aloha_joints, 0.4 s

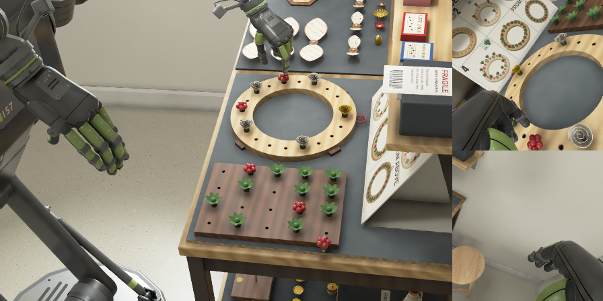R joints 106 45 -51 102 -101 115 -131, 447 -226 499, 0 0 -100, 100 0 0, 96, tips 15 -12 123, 21 106 124, 4 106 125, -13 107 122, -28 104 102. L joints 68 94 -95 87 124 -32 -46, 397 550 86, 2 -2 -100, -96 28 -3, 31, tips 15 -16 124, 15 -80 126, 6 -44 74, -10 -40 66, -21 -39 60. Torso joints 451. Base. Camera 1036 -837 1217, -37 63 -68, 90 43 -9
[1.187, 1.641, -1.650, 1.511, 2.160, -0.550, -0.800, 0.32, 0.015, -0.016, 0.124, 0.015, -0.080, 0.126, 0.006, -0.044, 0.074, -0.010, -0.040, 0.066, -0.021, -0.039, 0.060, 1.843, 0.789, -0.896, 1.781, -1.761, 2.010, -2.280, 1.00, 0.015, -0.012, 0.123, 0.021, 0.106, 0.124, 0.004, 0.106, 0.125, -0.013, 0.107, 0.122, -0.028, 0.104, 0.102, 0.451, 0.000, 0.000, 0.000]

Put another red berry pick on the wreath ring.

[1.175, 1.534, -1.559, 1.679, 1.681, -0.532, -0.240, 0.32, 0.015, -0.015, 0.124, 0.015, -0.078, 0.125, 0.006, -0.044, 0.074, -0.010, -0.040, 0.066, -0.021, -0.039, 0.060, 1.843, 0.789, -0.895, 1.783, -1.760, 2.011, -2.279, 1.00, 0.015, -0.012, 0.123, 0.021, 0.106, 0.124, 0.004, 0.106, 0.125, -0.013, 0.107, 0.122, -0.028, 0.104, 0.102, 0.451, 0.000, 0.000, 0.000]
